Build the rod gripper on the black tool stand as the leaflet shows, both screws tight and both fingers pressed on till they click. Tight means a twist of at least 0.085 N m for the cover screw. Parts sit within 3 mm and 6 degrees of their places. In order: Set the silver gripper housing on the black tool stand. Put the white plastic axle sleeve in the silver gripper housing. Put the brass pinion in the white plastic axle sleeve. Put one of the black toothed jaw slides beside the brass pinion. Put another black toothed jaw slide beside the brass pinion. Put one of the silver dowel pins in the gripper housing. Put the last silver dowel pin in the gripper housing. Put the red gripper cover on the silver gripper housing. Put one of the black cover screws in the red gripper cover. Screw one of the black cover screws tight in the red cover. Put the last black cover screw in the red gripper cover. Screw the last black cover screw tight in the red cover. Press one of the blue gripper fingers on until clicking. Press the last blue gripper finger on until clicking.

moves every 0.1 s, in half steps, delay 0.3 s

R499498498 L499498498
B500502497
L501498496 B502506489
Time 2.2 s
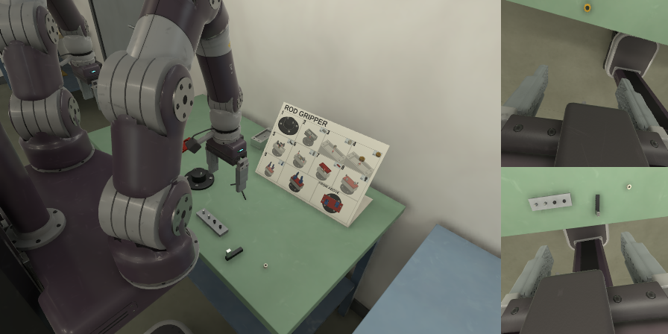C538 R489632403500600500573500432094e478515367 L377617477500600500573500432094e388512428

B504511478
R500500500 B505516467
B507521458
B509526449
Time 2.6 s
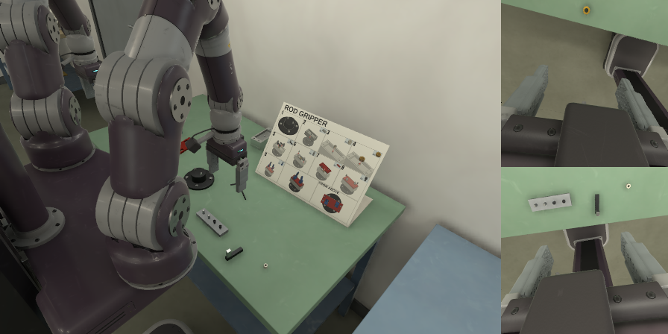C538 R489632402500600500572500430094e478515367 L380616479500600500572500430094e389512430

B510530440
B511533433
B513535428
B514538424
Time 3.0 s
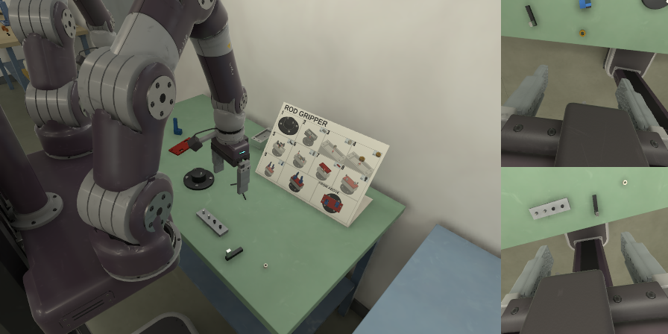C538 R492632402500600500561500421094e476515368 L394617493500600500562500421094e395512441

L502498499 B514539422
B514539421
B514538422
B514537425
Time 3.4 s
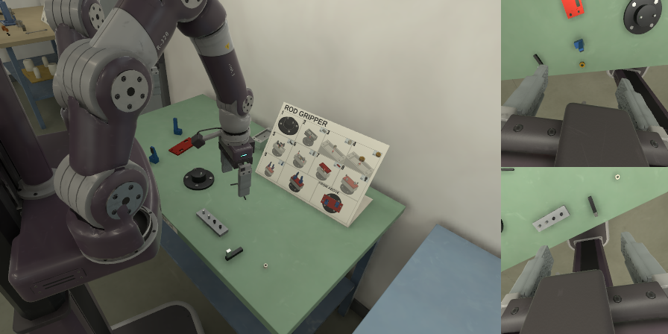C538 R495632400500600500542500409094e472515371 L420617511500600500543500410094e409512460

B513535429
B511532434
B510529442
B509525450
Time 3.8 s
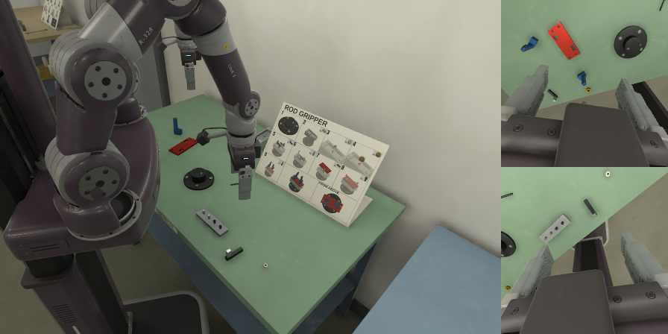C538 R498632398500600500520500402094e469515374 L451617523500600500520500402094e429512475

B507521459
B505515469
B503510480
B501505491
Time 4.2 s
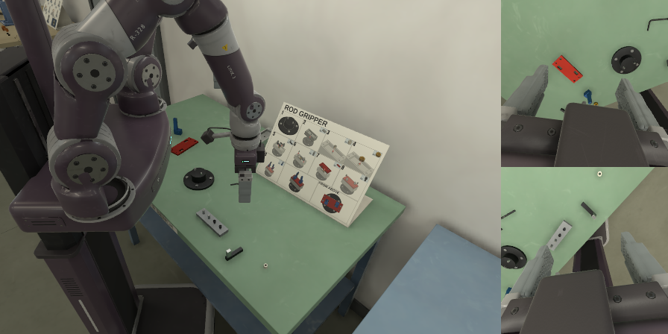C538 R501632396500600500503500400094e468515377 L475617527500600500504500400094e446512484

hold
hold
hold
hold
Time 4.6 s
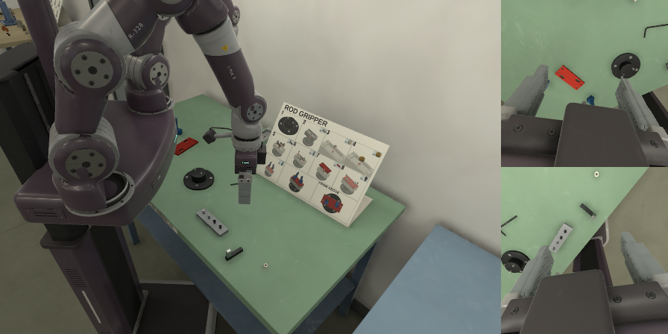C538 R501632395500600500498500400094e467515379 L482617527500600500498500400094e453511486

R501498487500506500500 L505508503500496500488
R500498469500512500500 L512520507500490500500
R502498439500520500500 L526538512500482500500
R504498414500530500500 L538556519500474500500
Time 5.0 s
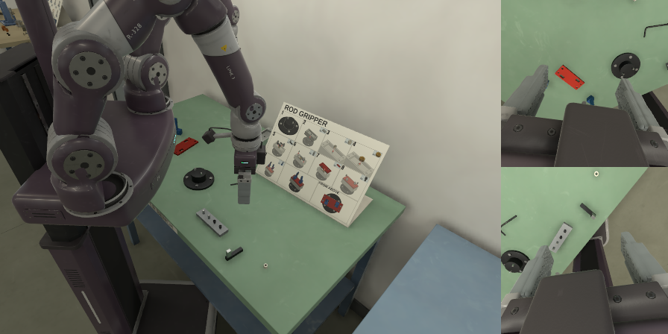C538 R501632394500600500498500400094e467515379 L482617527500600500499500400088e453512487

R504498400500538500500 L548570525502470499500
R504496391498542501500 L553578527502466499500
R499496386498542501500 L555582529501464498500
R491496387498542501500 L556582531501464498500
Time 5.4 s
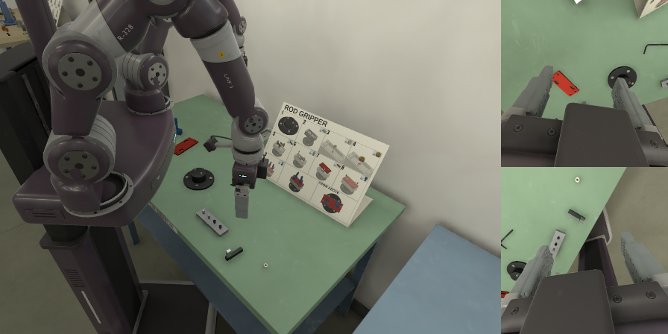C538 R502632380500600501479501402094e468514372 L489627531499600499515500401082e459518493

R482496387498544501500 L553580529501464498500
R475496389498544499500 L553580529501464498500
R469496390496542501500 L555580529503464497500
R463496394496542501500 L556582531504464499500
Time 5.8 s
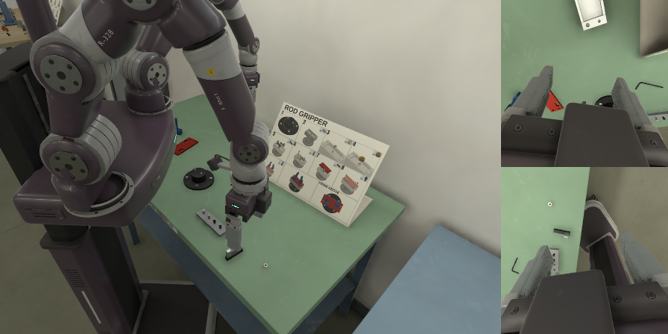C538 R502632359500600501453501412094e467513359 L500643538499600499537500407082e471534503

R461498401498540501500 L556582531502464499500
R460498413498534501500 L551582528501466498500
R467498438496524501500 L539580521503474497500
R477498461496516501500 L526574514503482497500
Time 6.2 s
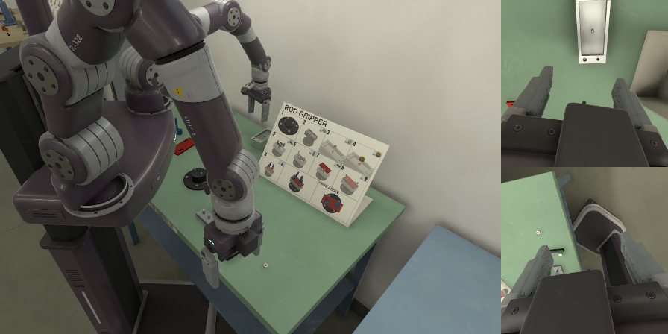C538 R495631333500600501425501434094e464512347 L513663546498600499564500423082e480555509

R487498481 L514556507
L505534503
L500514500501500498500
R497500497
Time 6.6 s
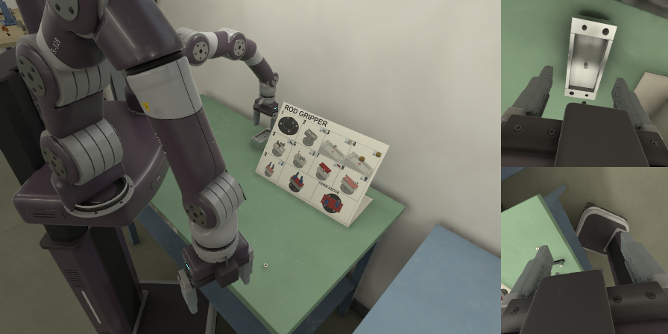C538 R490631322501600500415501447094e460512340 L521680550499600499576501435082e485578511

L498498499
hold
hold
hold
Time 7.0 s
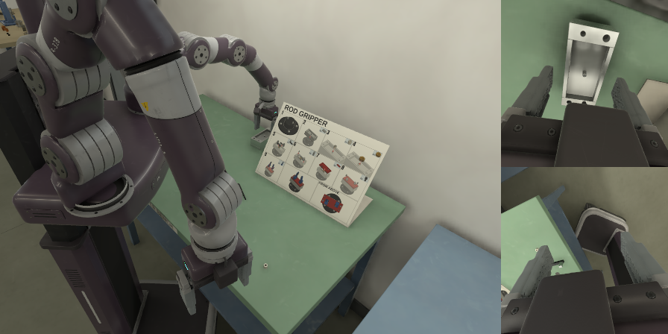C538 R489631321500600500415500447094e460512340 L521684550499600500576500435082e485583511

hold
R497498497 L498496499
hold
L499496498
L499496498
hold
L498502499
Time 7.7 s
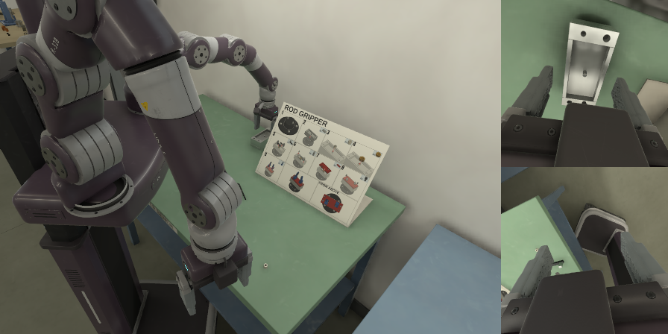C538 R489630321500600500415500447094e460512340 L521684550500600500576500435082e484582511

L497512497
L497522497
L499530496499498498500
L499528498
L498522499
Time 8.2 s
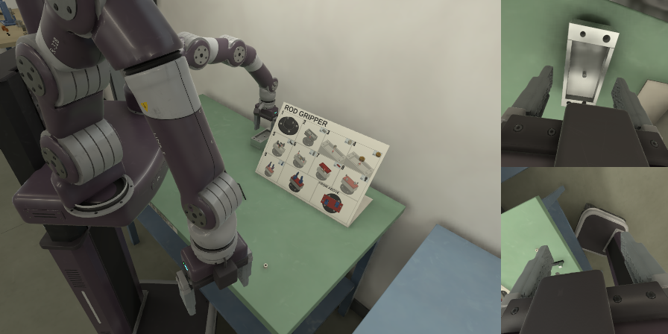C538 R489630321500600500415500447094e460512340 L521684550500600500576500435082e485584511

L498512499502500499500
L498504499
hold
hold
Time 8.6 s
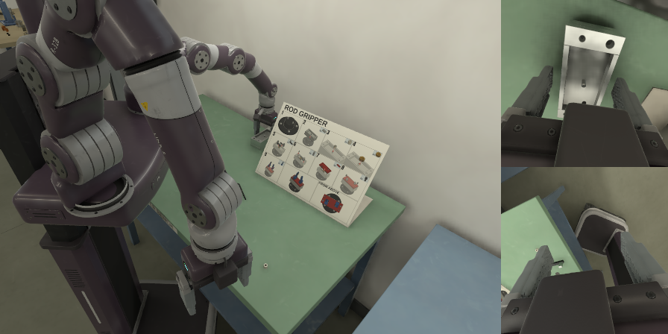C538 R489630321500600500415500447094e460512340 L521691550500600499577499436082e484590511

L499496498500500500460
L499498498500500500460
L498498499500500500460
L498498499500500500490
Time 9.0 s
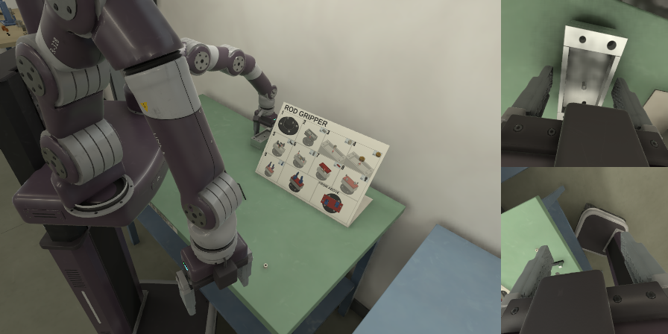C538 R489630321500600500415500447094e460512340 L521692550500600500577500436082e484591511

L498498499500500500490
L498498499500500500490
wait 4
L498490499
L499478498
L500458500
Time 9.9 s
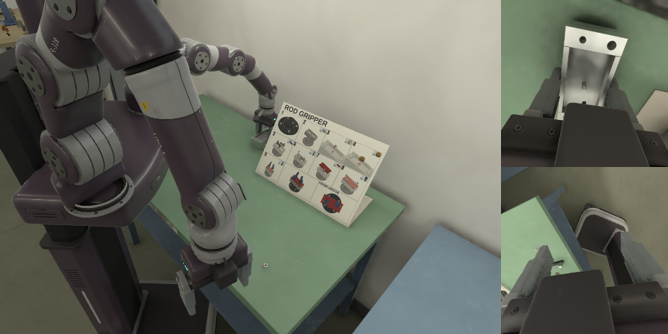C538 R489630321500600500415500447094e460512340 L521692550500600500577500436058e484591511

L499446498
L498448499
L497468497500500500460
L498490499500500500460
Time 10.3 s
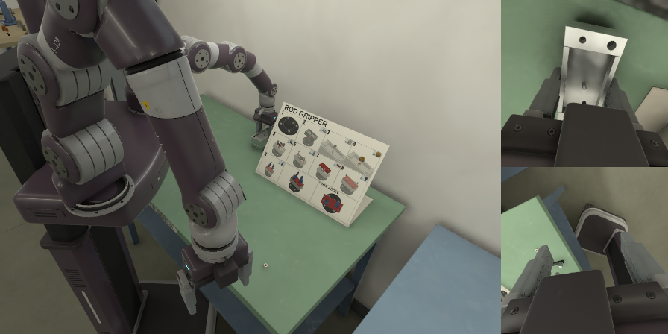C538 R490630321500600500415500447094e460512340 L521689550500600500577500436058e484587511

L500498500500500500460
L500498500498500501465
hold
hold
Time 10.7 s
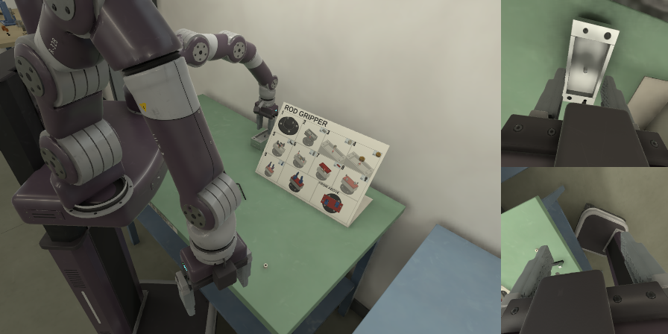C538 R489631321500600500415500447094e460512340 L521682549500600501577500436035e485580511

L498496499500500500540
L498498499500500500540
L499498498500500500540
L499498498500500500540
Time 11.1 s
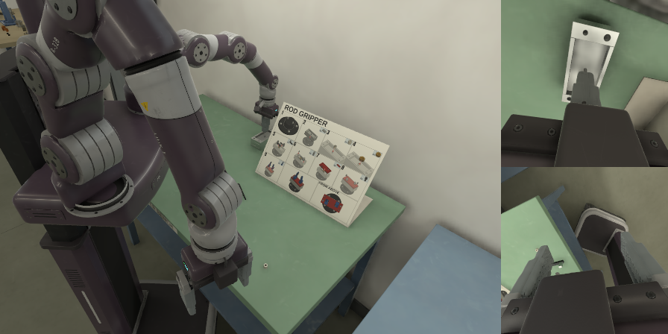C538 R489630321500600500415500447094e460512340 L522682550500600500577500436000e485580511

L498498499500500500526
hold
hold
hold
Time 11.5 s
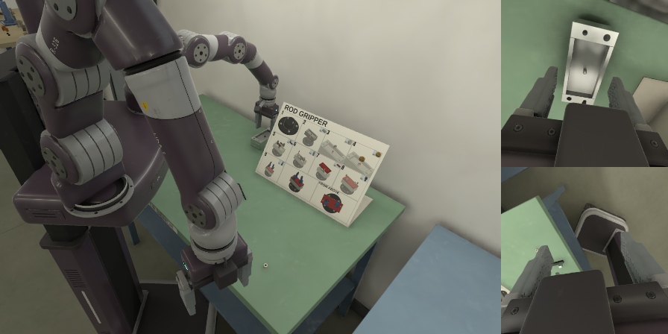C538 R489630321500600500415500447094e460512340 L522682550500600500577500436080e485580511

L499490496502502499500
L500488494502504499500
L500498494500504500500
L499510496
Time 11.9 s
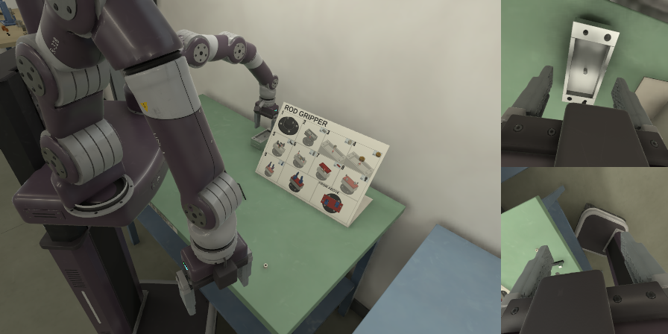C538 R489630321500600500415500447094e460512340 L522682550500600500577500436082e485580511

L498508499
hold
hold
L498498499
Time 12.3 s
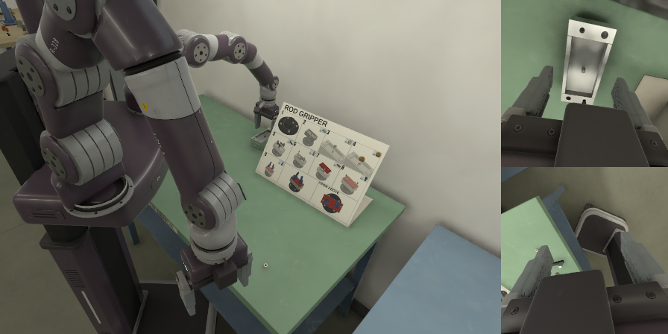C538 R489631321500600500415500447094e460512340 L522682549500600500575500434082e485580511

L498500499
L498508499
L498518499
L498532499
L498538501
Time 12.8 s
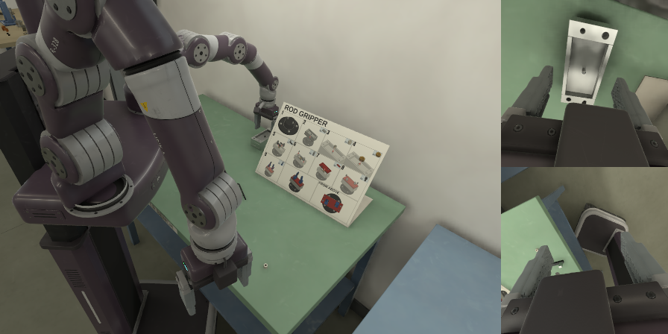C538 R489630321500600500415500447094e460512340 L522683549500600500575500434082e485581511

L498530501
L498518501501500498500
L499508498
hold
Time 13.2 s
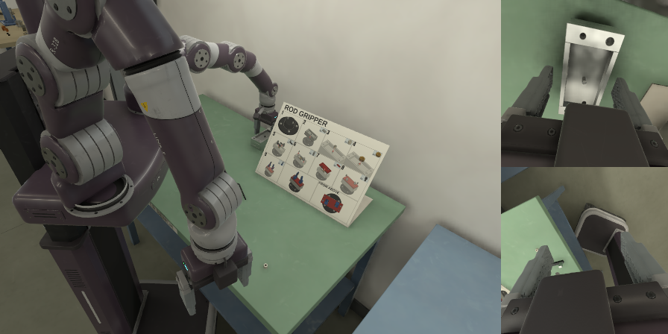C538 R489630321500600500415500447094e460512340 L522690549500600500575500434082e485588511

hold
L498498499500500500460
L498498499500500500460
L498496499500500500460
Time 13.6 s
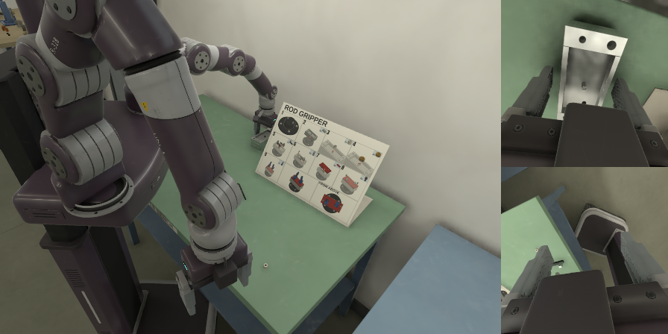C538 R489630321500600500415500447094e460512340 L522692549500600500575500434082e484591511

L498496499500500500490
L498496499500500500490
L498496499500500500490
hold
hold
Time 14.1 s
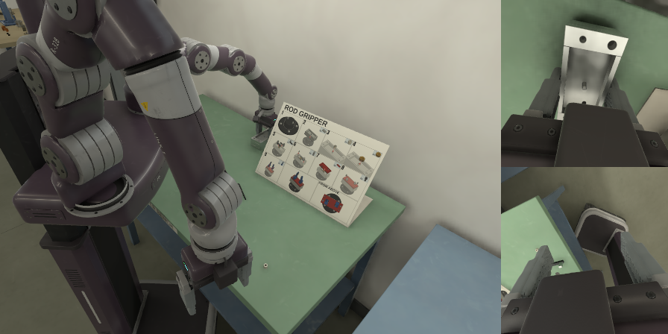C538 R489630321500600500415500447094e460512340 L522692549500600500575500434058e484591511

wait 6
L498486499
L498476499
L500458500
L499446498
L499448498
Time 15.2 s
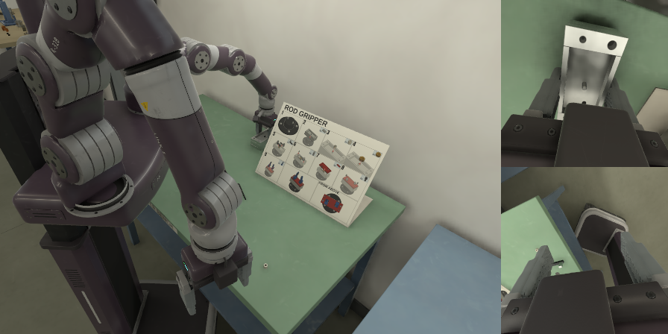C538 R489630321500600500415500447094e460512340 L521692549500600500575500434058e484590511

L498462499
L498478499
hold
hold
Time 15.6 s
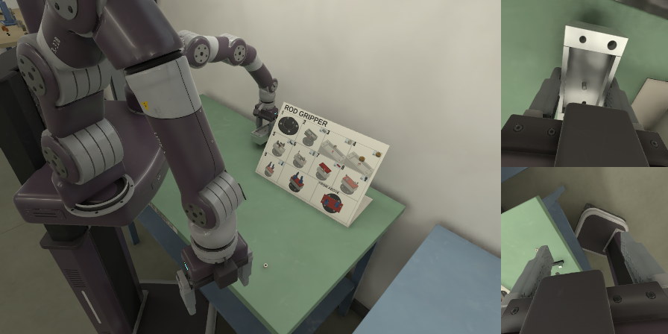C538 R489630321500600500415500447094e460512340 L522684549500600500575500434058e485581511

hold
L499492498 B500499501
B499495507
B498488520
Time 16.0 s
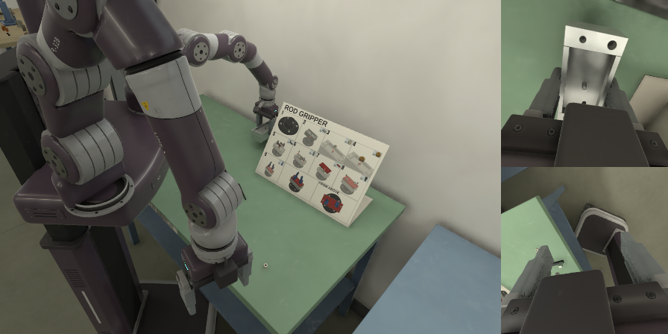C538 R489630321500600500415500447094e460512340 L522682549500600500575500434058e485579511

B498479534
B497471547
B497465557
B496460565
